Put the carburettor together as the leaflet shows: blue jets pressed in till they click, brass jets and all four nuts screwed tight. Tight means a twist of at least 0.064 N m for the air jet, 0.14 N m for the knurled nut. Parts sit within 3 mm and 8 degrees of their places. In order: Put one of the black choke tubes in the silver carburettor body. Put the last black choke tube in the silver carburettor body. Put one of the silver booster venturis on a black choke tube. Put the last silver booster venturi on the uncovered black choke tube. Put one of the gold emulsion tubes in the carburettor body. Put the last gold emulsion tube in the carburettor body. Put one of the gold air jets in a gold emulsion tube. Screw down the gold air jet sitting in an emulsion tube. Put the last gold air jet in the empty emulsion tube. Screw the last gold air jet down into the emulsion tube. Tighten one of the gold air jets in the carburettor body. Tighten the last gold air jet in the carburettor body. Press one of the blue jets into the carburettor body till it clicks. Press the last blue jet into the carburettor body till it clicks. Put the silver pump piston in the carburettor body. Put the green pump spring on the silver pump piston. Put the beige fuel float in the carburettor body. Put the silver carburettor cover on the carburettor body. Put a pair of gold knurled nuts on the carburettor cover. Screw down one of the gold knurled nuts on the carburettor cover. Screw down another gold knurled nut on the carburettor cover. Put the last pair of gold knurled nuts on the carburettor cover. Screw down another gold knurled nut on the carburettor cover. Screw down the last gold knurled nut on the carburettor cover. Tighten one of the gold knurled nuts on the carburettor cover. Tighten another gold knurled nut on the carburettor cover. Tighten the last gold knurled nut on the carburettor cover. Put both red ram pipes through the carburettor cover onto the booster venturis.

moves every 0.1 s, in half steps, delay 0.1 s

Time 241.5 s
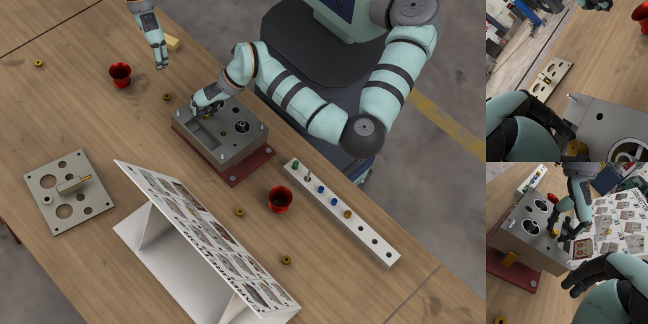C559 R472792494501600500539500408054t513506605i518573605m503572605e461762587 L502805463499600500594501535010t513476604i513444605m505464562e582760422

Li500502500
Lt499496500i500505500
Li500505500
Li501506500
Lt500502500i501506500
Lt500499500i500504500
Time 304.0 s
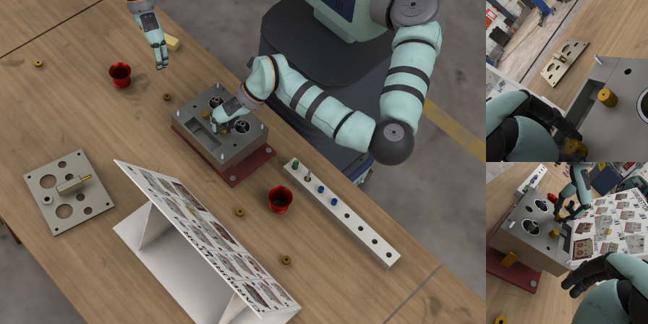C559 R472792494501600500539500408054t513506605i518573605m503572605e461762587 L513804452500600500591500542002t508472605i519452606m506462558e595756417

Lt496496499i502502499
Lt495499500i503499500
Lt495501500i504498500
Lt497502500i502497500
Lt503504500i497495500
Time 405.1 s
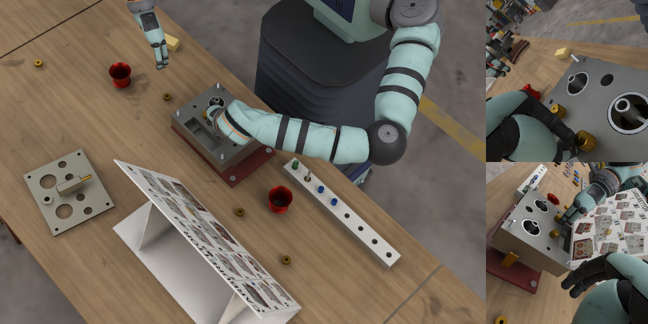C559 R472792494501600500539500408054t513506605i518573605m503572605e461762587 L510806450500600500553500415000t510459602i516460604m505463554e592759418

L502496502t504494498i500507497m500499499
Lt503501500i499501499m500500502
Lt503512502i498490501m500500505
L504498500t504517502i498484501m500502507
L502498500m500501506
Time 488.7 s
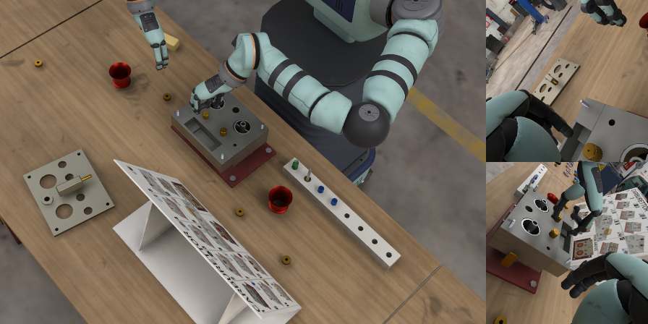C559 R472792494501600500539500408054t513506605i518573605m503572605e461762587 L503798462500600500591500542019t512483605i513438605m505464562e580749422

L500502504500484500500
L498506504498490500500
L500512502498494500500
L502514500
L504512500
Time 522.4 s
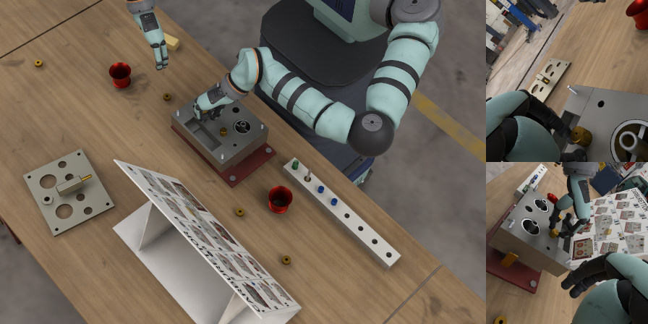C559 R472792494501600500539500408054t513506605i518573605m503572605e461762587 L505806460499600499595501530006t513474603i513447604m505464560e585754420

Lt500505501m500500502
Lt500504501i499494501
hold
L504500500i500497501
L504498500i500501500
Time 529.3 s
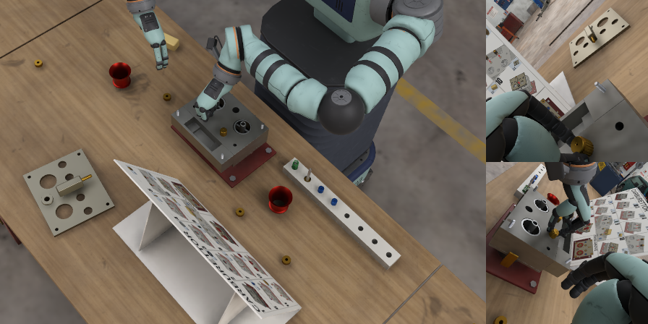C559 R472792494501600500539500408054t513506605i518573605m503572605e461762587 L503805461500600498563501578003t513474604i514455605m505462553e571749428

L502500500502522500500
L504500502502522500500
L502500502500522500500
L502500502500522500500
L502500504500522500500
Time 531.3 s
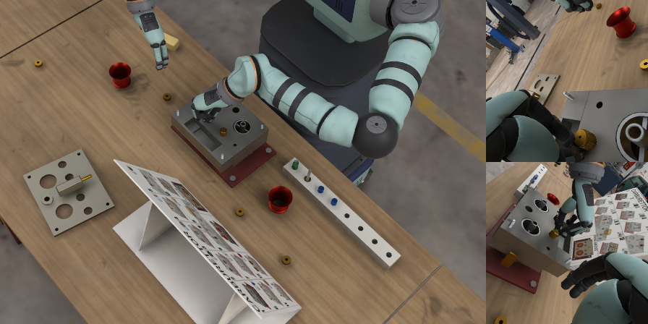C559 R472792494501600500539500408054t513506605i518573605m503572605e461762587 L503806459499600499600501499000t512466603i515460604m505462553e588755419

L500500500500568500500i502510495
L498500498500566500500
L498500498500560502500i502510496
L498502500502558502500
L498502500502558500500
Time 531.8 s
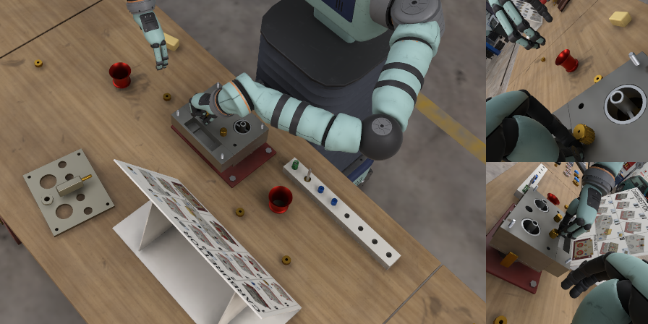C559 R472792494501600500539500408054t513506605i518573605m503572605e461762587 L502806458499600499582501443000t512466603i515460604m505462553e588756419

L498500500500560500500
L498500502500564500500
L498500502500568500500
L504498500500474500500
hold
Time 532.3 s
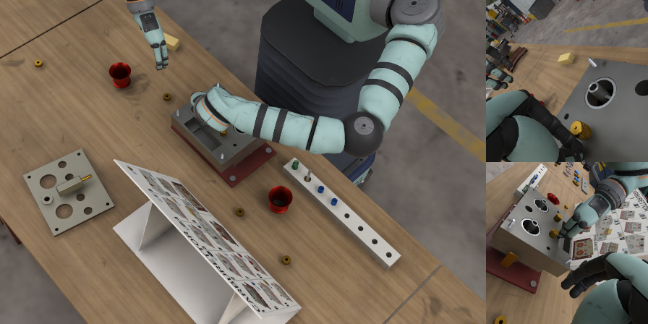C559 R472792494501600500539500408054t513506605i518573605m503572605e461762587 L500806458499600499560500420000t511466603i515461604m505462553e584758422

hold
hold
hold
Lt503492498i501507497m500500501
Lt502500500i499497500m500501504
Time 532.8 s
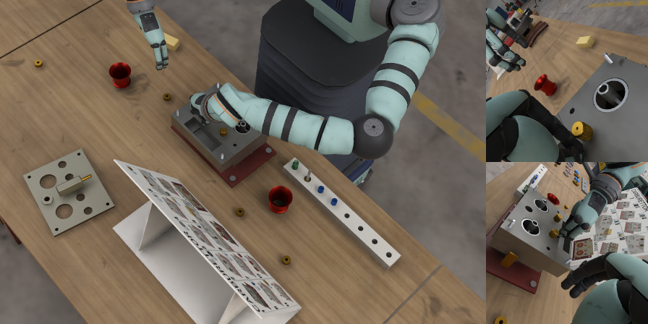C559 R472792494501600500539500408054t513506605i518573605m503572605e461762587 L501806458499600500567501426000t511467603i515461604m505462553e585758421

Lt502509501i498485502m500501507
Lt502512501i498482501m500499506
Li499486500m500500505
Li499483499m500500504
Li499486498
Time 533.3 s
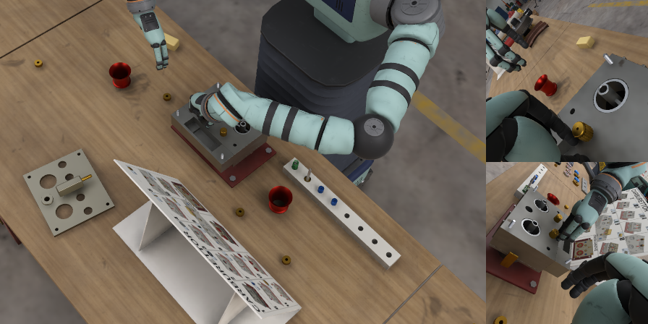C559 R472792494501600500539500408054t513506605i518573605m503572605e461762587 L501805458499600500567501426010t513477604i513446605m506463561e585758421

Li499489499
Lt500502500i500497500
Li500503501
Li500506501
Lt500502501
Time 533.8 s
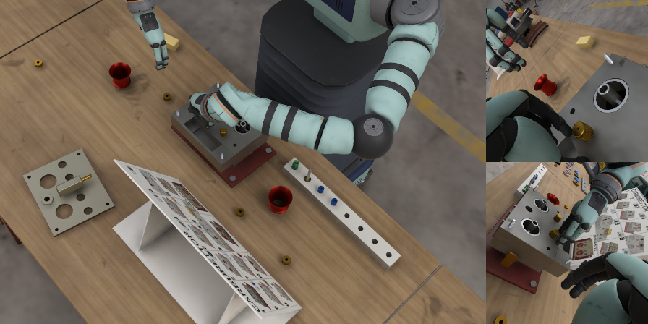C559 R472792494501600500539500408054t513506605i518573605m503572605e461762587 L501805458499600500567501426014t513478604i513439605m506463562e585758421

Lt500501500i500500501
Lt500494499i501504499m500500499
Lt501489498i502509498m500500497
Lt501488497i502511497
Lm500500497
Lt499509502i498495502m500500502
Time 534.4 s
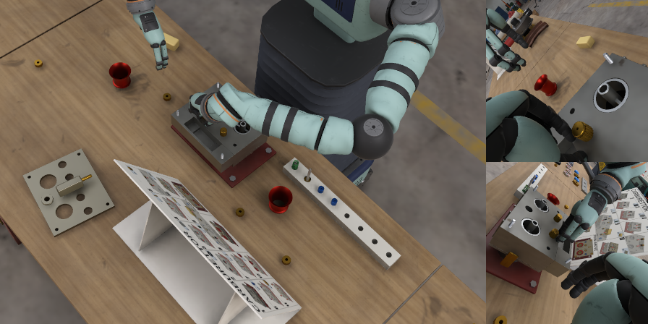C559 R472792494501600500539500408054t513506605i518573605m503572605e461762587 L501806458499600500567501426000t514469602i514449603m506463560e585758421

Lt499511503m500500502
hold
Lt499506501i499495501m500500502
L502498500t500505500i500496500
Li500496500
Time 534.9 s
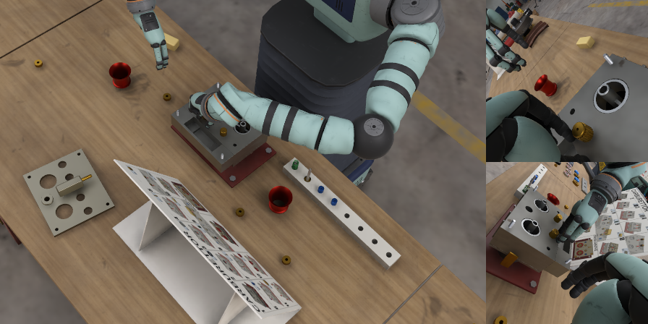C559 R472792494501600500539500408054t513506605i518573605m503572605e461762587 L501805458499600500567501426011t513478604i513444605m506463562e585758421

hold
hold
hold
hold
L502498502500496500500t500500501i500499501
L502498504500474500500t500499501
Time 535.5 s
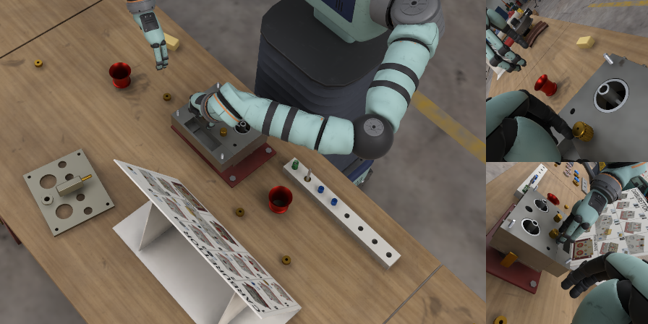C559 R472792494501600500539500408054t513506605i518573605m503572605e461762587 L501805458499600500568501426016t513481604i513441605m506463563e585757421

L502498504500450500500
L505498506500440500500t501498500i499500500
L505500506500440500500
L503498506500440500500
L502498504500440500500
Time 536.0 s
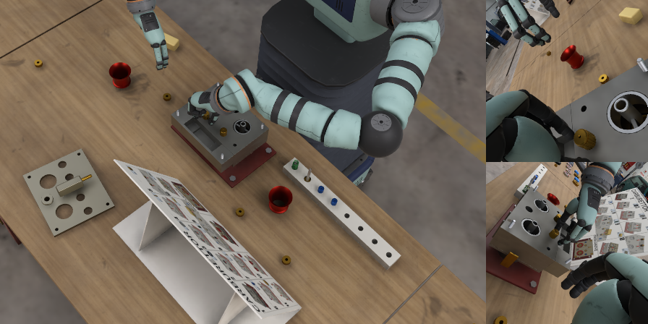C559 R472792494501600500539500408054t513506605i518573605m503572605e461762587 L502805460500600499596500471014t513479605i512442606m506463563e588751419

L502498504500438500500
L502498504500438500500i501501500
L502498502498444502500
L500498502498464502500
Lt500500499
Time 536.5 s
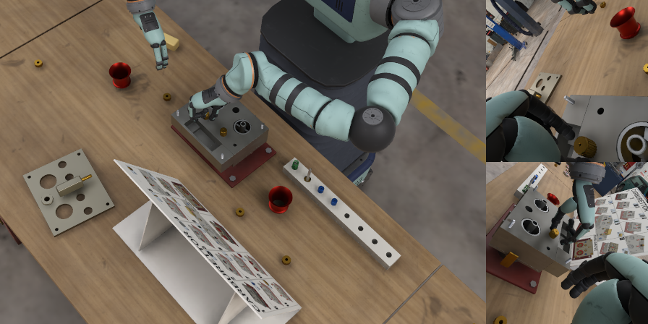C559 R472792494501600500539500408054t513506605i518573605m503572605e461762587 L501805460499600499598501520014t513479605i513442606m506463563e583750421

L504498502
Lt500499499
L504498502
hold
Lt500500501
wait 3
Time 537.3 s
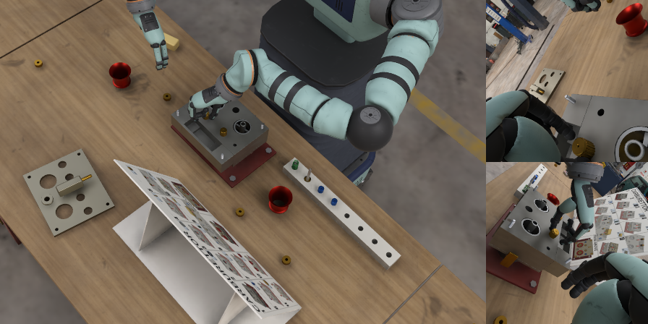C559 R472792494501600500539500408054t513506605i518573605m503572605e461762587 L502805460499600498598501521013t512478605i513442606m506463563e583750421

Lt500497500i499504500
Lt500495500i500506500
Lt500494500i500506500
Lt500499500i501507500
L502498500i501507500
Lt501494498i501505498m500500499
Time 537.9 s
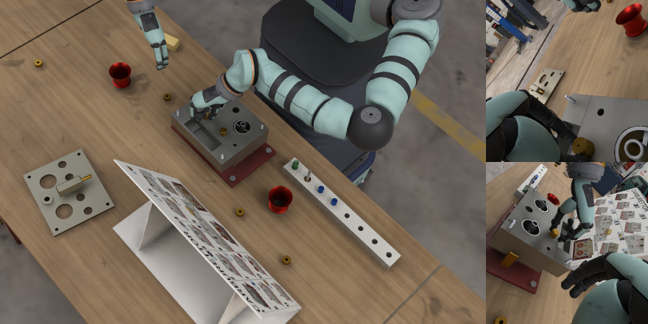C559 R472792494501600500539500408054t513506605i518573605m503572605e461762587 L502805460500600498598501521007t512477605i513451606m506463563e583750421

L502500500t501489497i501507497m500500497
Lt501485495i501509495
Lt501486496i501507497m500500497
Lm500500497
L500500502
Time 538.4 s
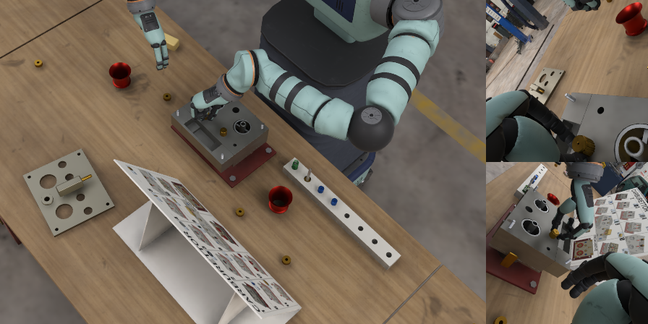C559 R472792494501600500539500408054t513506605i518573605m503572605e461762587 L502806460499600498598501521000t511469603i514456603m506463559e584750421

Lm500500497
L504498504t503493498i501505498
L502500504m500500497
hold
L502500504m500500498
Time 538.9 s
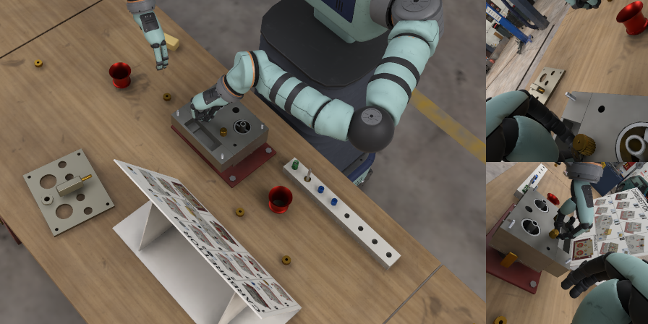C559 R472792494501600500539500408054t513506605i518573605m503572605e461762587 L502806460499600498598501521000t511466602i514457603m506463555e584750420

L502500502m500500498
Lm500499498
hold
hold
hold
L502500502
hold
hold
hold
hold
hold
L502500502
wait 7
L502500502500504500500
L502500502500514500500
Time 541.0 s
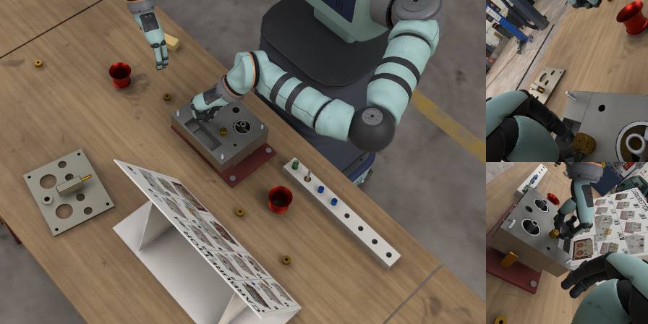C559 R472792494501600500539500408054t513506605i518573605m503572605e461762587 L502806460499600498598501520000t511466602i514457603m506462553e584750420

L502500502500520500500
L502500502502522500500
L502500502502522500500
L500500502500522500500
L500500502500522500500t501504502i499495502m499501510
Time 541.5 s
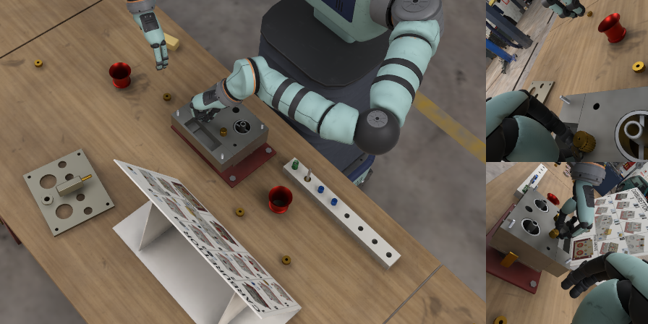C559 R472792494501600500539500408054t513506605i518573605m503572605e461762587 L502806459500600499600500500000t512466602i514457603m506462553e587751419

L502498502500522500500t501501502i499498502
L502500502500522500500
L502502500500522500500t501499501i500501501
L502502500500522500500t501500501i500502501
L502500502500522500500t500497499i500502499m500500499
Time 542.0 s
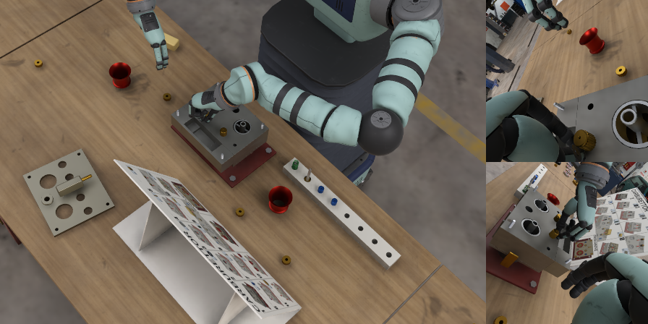C559 R472792494501600500539500408054t513506605i518573605m503572605e461762587 L502805459499600499598500480000t513467604i514456605m505463563e588750419

L502502502500520500500t501493497i501506497m500500497
L502500502500522500500t501490495i502509495
L502500502500522500500t501489496i502510496m501500497
L502500502500522502500m501500497
L502498502500522500500
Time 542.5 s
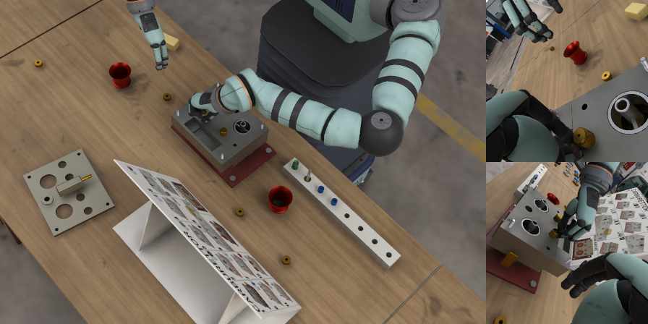C559 R472792494501600500539500408054t513506605i518573605m503572605e461762587 L502806459499600499592501460000t512464603i515458604m505463559e588751419

L502500502500522500500t500500501i499500501m500500504
L502500502500522500500t501501500m500500504
L502500502500520500500t501495498i500505498m500500502
L502500502500520500500t502488496i502512495m500500497
L502500502500522500500m500500497
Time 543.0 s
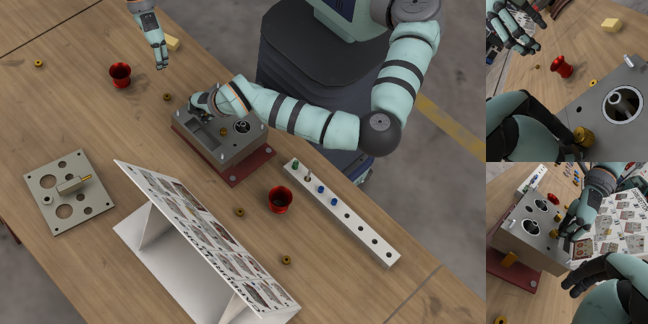C559 R472792494501600500539500408054t513506605i518573605m503572605e461762587 L501805459499600499582500443000t512465604i514458605m506463560e587753419

L502500502500522500500m500500497
L504496502500500500500t502489496m500500497
hold
Lm500500497
L502498502
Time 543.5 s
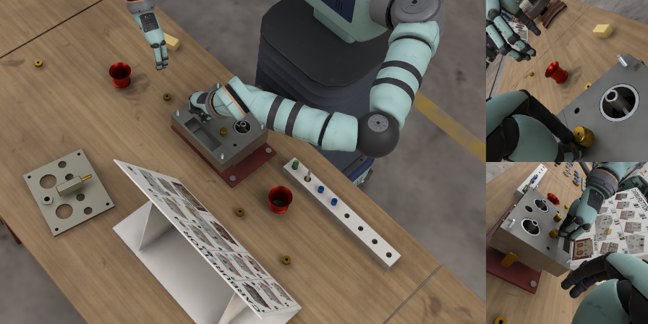C559 R472792494501600500539500408054t513506605i518573605m503572605e461762587 L501805459499600500580500440000t511464604i514458605m506463555e587753419

Lm500500498
Lm500500498
Lt502492497i501508496m500500499
Lt502502499i500498499m500500503
Lt502512501i499487501m500500505
Lt501514501i498485501m500500505
Li499487501
Li499490500m500500502
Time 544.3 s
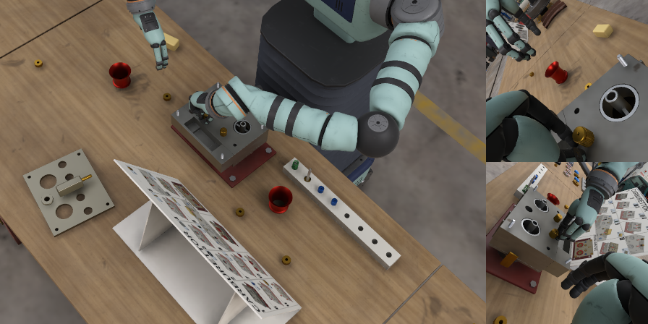C559 R472792494501600500539500408054t513506605i518573605m503572605e461762587 L501805459499600500580500439007t513474605i513448605m506463559e587753419

L502498500t500503500i499493500m499500502
hold
Li500497500m500500502
hold
Lt500501500i500499500
Lt500499500m500500501
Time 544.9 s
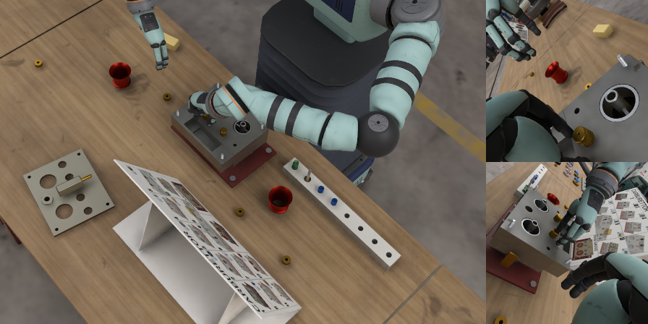C559 R472792494501600500539500408054t513506605i518573605m503572605e461762587 L501805459499600500580500439015t513478604i513439605m506463562e587753419

Lt501494499i501506499m499500500
Lt501490498i501511498m500500497
Lt501488497i502512498
Lt499505501i499499501m500500501
Lm500500502
hold
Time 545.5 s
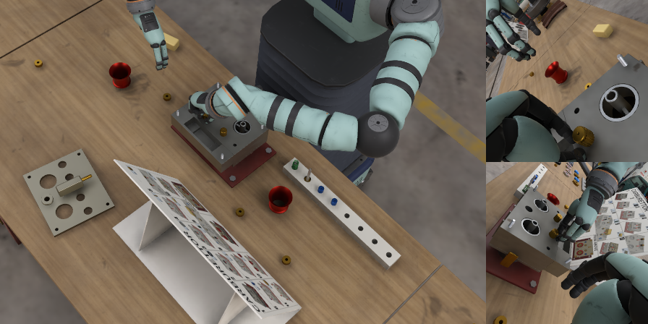C559 R472792494501600500539500408054t513506605i518573605m503572605e461762587 L501805459499600500580500439008t513475604i513445605m505463561e587753419

Lm500500501
Li500498500m500500501
hold
hold
L502496502t501501500
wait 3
L502498502500484500500
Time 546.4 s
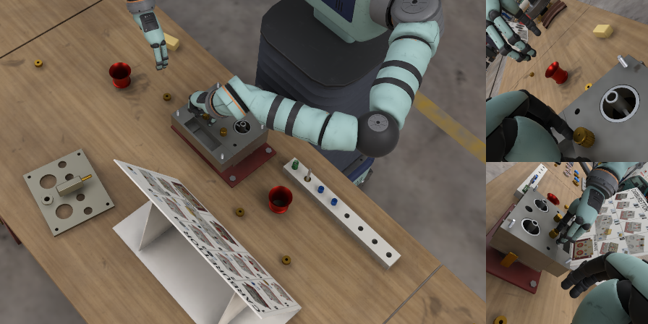C559 R472792494501600500539500408054t513506605i518573605m503572605e461762587 L501805459499600500580500439014t513479605i513442605m505463562e587753419

L504498502500458500500
L504496504500444500500t500499500
L502496504500440500500i500501500
L502498502500438500500
L502498504500438500500
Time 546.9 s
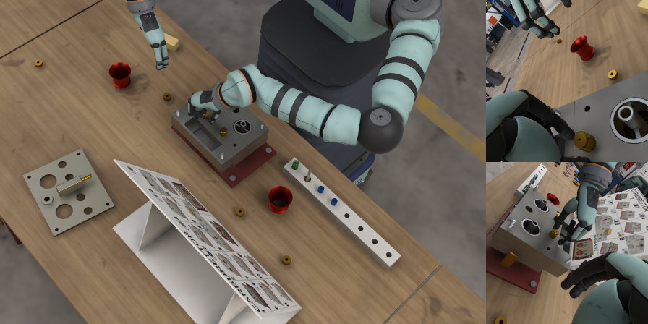C559 R472792494501600500539500408054t513506605i518573605m503572605e461762587 L502805460500600499599500485013t513479605i513443605m505463562e587748419

L502496504500440500500
L500496504500440502500
L500498502498438502500
L502498502498454500500
L502496502500480500500
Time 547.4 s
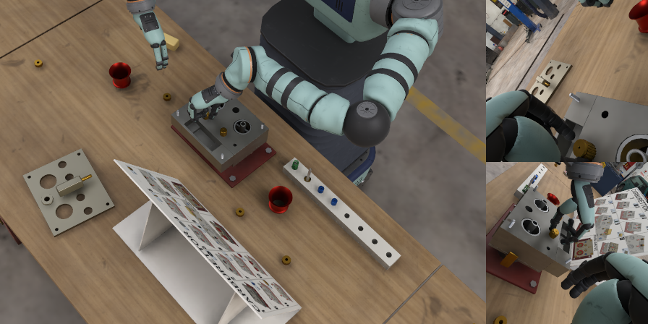C559 R472792494501600500539500408054t513506605i518573605m503572605e461762587 L501805460500600499593501537013t512479605i513443605m505463562e580747422

hold
hold
hold
Lt502499499
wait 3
Lt503500500
Lt501501500i500505500
hold
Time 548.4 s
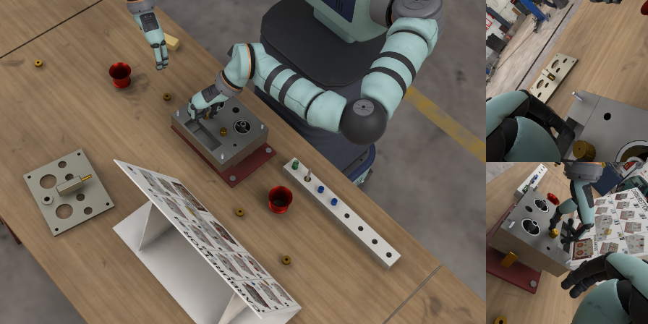C559 R472792494501600500539500408054t513506605i518573605m503572605e461762587 L501805460500600499592501538014t512480604i513444605m505463562e580747422

Li500505500
Li500505500
Li500505500
Li501505500
Li501506500
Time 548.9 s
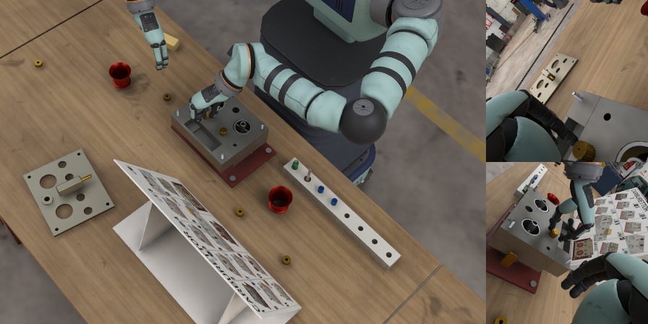C559 R472792494501600500539500408054t513506605i518573605m503572605e461762587 L501805460500600499592501538011t512481604i513451606m505463562e579747422

Li501505500
Li501505499
Lt501493499i501506497m500500499
Lt502483496i502514493m500500497
L504498502t502481495i503515492
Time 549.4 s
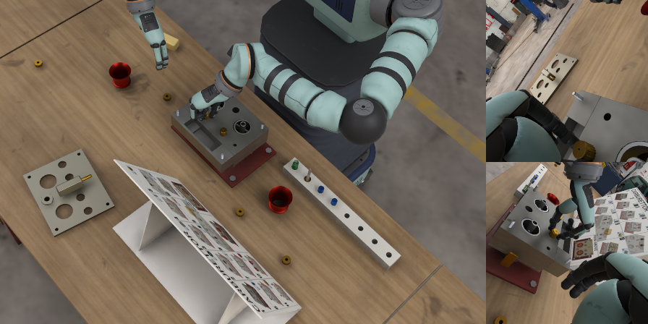C559 R472792494501600500539500408054t513506605i518573605m503572605e461762587 L501805460500600499592501538006t512479604i516458604m505463561e580747422

L504498502t502487497i501511495m500500497
L502500504t503486496i499513493m500500497
L502500502t503485496i501514493
L502502502t503482494i500516491m500500497
Lt504480493i503519490
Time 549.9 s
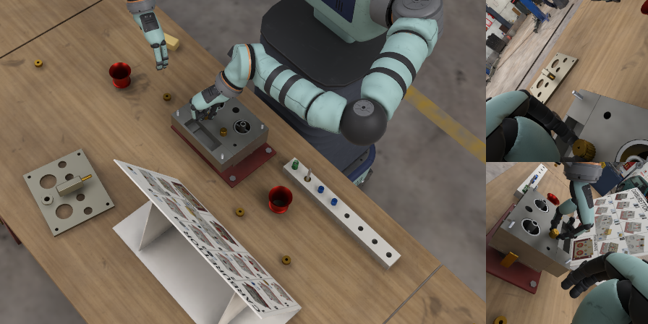C559 R472792494501600500539500408054t513506605i518573605m503572605e461762587 L502806460500600499592501538003t511476604i514458604m505463557e580747422

L502500502t504478491i504520488m500500498
Lt504479492m500500498
L503498506500500500500t504487495i504519490m500500498
L505496506
L507498505t505489496m500499498
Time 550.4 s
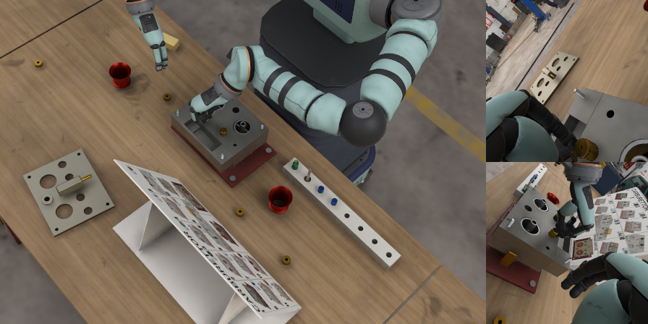C559 R472792494501600500539500408054t513506605i518573605m503572605e461761587 L501806459500600499592501539000t510463600i515464603m505463554e580747422

L504500504t505488495i504519488
Lt505487495i504520488
L504500504
L504500502t505485494i504521486
Lt506485494i505521486
hold
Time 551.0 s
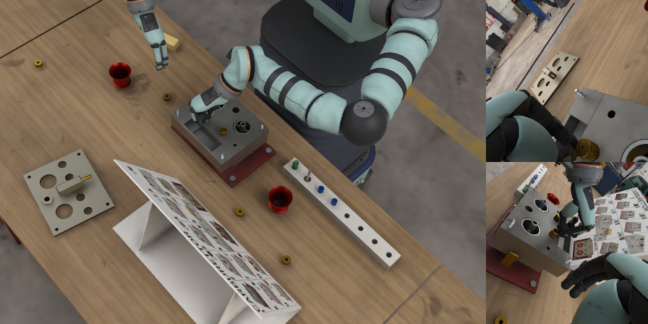C559 R472792494501600500539500408054t513506605i518573605m503572605e461762587 L501806459500600499592501539000t509461600i515465603m505462552e580748422

L502498500t506485493
L502498500t506485493
hold
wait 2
L502490502500498500500t506487494i504520487
L502482502t506490496i504517490
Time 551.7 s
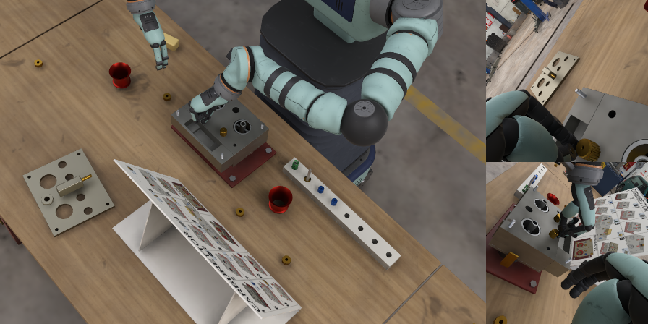C559 R472792494501600500539500408054t513506605i518573605m503572605e461762587 L501806459500600499592501539000t509461601i515464603m505462552e580747422

L502478502502496500500t505492497i503515491
L502478502t505493498i503514492
L502482502500496502500t505494498i503512493
L502488500t505495499i501506497
L502494500
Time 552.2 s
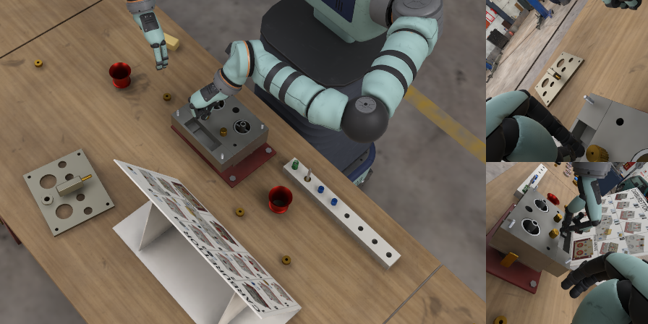C559 R472792494501600500539500408054t513506605i518573605m503572605e461762587 L501801459499600500591501542000t509459600i517471599m505462552e580745422

Lt504498500i500499501
Lt504499500
hold
Lt504500500
L502498502500498500500t504506502i499493503m500501502
L502498502500496500500t503515504i497479506m500502506
L504496502500494500500t503522505i496472506m500500507
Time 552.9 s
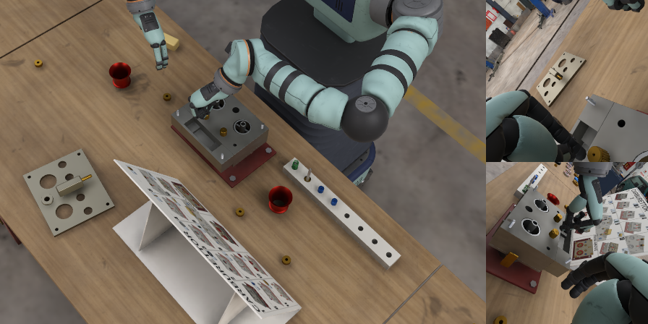C559 R472792494501600500539500408054t513506605i518573605m503572605e461762587 L501801459500600500590501543000t510459600i516470600m505463553e579744422

L504496504500494500500i497474505m500500508
L505496506500494500500
L504496504500494500500t503524506i497475506
L504496504500494500500
L506496503500494500500t502507501i499493501
